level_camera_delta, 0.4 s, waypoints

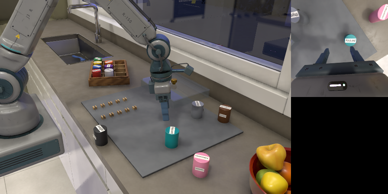R 70 448 756, 14 99 -1, -8 1 -100, 69. Base. Camera 563, 0 46 89, 100 0 0

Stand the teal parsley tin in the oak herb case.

R519512457500495496500 B500500500
